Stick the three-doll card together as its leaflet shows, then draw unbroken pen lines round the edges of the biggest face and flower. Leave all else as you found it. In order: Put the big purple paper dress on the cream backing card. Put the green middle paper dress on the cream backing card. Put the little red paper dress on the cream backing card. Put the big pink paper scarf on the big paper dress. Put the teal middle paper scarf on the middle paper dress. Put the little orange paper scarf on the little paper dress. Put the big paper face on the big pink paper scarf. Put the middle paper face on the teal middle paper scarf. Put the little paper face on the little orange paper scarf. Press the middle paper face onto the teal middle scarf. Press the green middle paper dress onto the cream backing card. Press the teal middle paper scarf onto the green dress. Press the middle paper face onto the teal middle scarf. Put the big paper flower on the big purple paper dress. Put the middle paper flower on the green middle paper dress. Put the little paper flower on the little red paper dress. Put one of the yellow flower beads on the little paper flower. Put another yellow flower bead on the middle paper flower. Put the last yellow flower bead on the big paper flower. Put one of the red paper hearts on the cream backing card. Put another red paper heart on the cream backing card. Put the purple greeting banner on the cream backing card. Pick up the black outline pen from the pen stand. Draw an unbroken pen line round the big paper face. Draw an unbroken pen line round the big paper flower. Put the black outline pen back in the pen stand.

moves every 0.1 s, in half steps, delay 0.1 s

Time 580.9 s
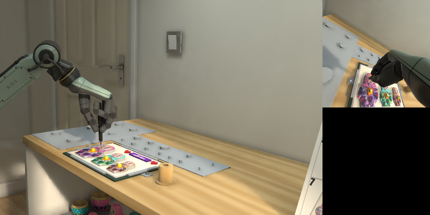C510 R452562516509600501593492536000t521549648i531565650m507566650r487552567e350554494

hold
hold
R499500497
hold
R499500497
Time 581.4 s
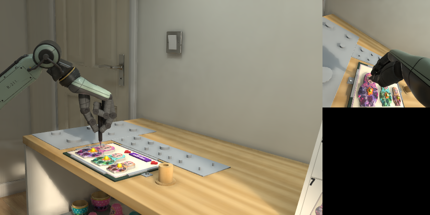C510 R452562515509600501593492536000t521549648i531565650m507566650r487552567e350554494

R499500497
R499500497
R499500497
R499502497
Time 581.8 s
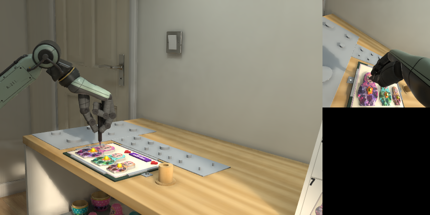C510 R452561515509600500593492536000t521549648i531565650m507566650r487552567e350554494

R500502496
R500500496
R499500497
R499500497
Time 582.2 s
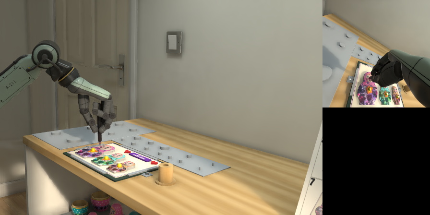C510 R452562514509600501593492536000t521549648i531565650m507566650r487552567e349554494

R500500496
hold
R501500498
R501500498
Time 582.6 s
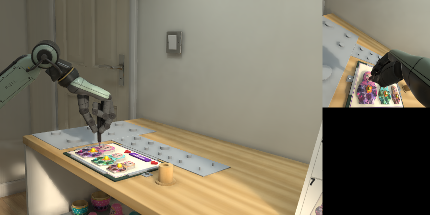C510 R452562514509600501593492536000t521549648i531565650m507566650r487552567e349554494

hold
hold
hold
R501500498
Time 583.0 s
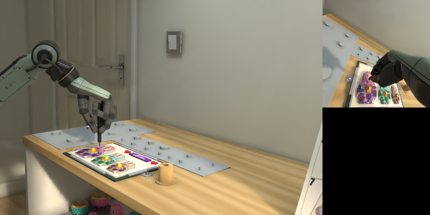C510 R452562513509600501593492536000t521549648i531565650m507566650r487552567e349554494

R502500496
R500500496
hold
R501500498
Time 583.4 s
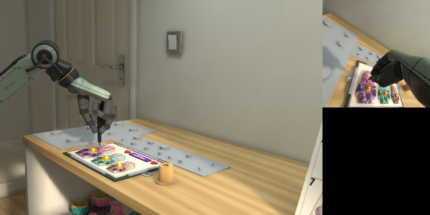C510 R452561513509600501593492536000t521549648i531565650m507566650r487552567e350554493

hold
R501502498
R502502496
R502500496
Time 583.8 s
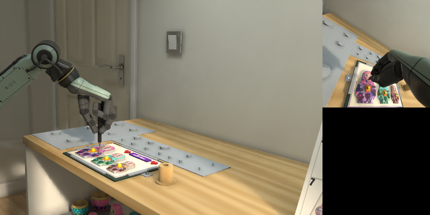C510 R453562512509600501593492536000t521549648i531565650m507566650r487552567e350554493

hold
R502500496
hold
R503502499
